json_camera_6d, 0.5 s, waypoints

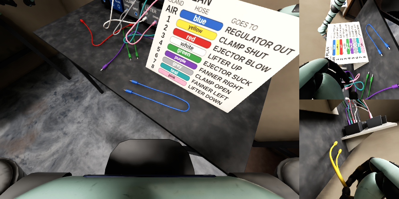R 514 -307 430, 20 1 98, -83 -52 18, 0, tips 14 31 91, 16 44 92, 5 38 53. L -289 -217 230, 1 -1 100, -100 0 1, 12, tips 14 -22 90, 14 -57 91, 6 -36 62. Base. Head 0 52. Camera 401, 0 -41 -91
{"right": {"position": [0.514, -0.307, 0.430], "rotation": [-0.513, 0.852, 0.102, -0.834, -0.523, 0.177], "gripper": 0.000, "thumb": [0.014, 0.031, 0.091], "index": [0.016, 0.044, 0.092], "middle": [0.005, 0.038, 0.053]}, "left": {"position": [-0.289, -0.217, 0.230], "rotation": [-0.001, 1.000, 0.008, -1.000, -0.001, 0.006], "gripper": 0.012, "thumb": [0.014, -0.022, 0.090], "index": [0.014, -0.057, 0.091], "middle": [0.006, -0.036, 0.062]}, "base": [0.000, 0.000, 0.000], "head": [0.001, 0.908]}

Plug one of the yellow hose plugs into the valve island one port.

{"right": {"position": [0.504, -0.318, 0.359], "rotation": [-0.510, 0.848, 0.143, -0.829, -0.529, 0.180], "gripper": 0.000, "thumb": [0.016, 0.040, 0.086], "index": [0.018, 0.034, 0.086], "middle": [0.005, 0.038, 0.053]}, "left": {"position": [-0.289, -0.217, 0.229], "rotation": [-0.001, 1.000, 0.008, -1.000, -0.001, 0.006], "gripper": 0.012, "thumb": [0.014, -0.022, 0.090], "index": [0.014, -0.057, 0.091], "middle": [0.006, -0.037, 0.062]}, "base": [0.000, 0.000, 0.001], "head": [0.002, 0.908]}
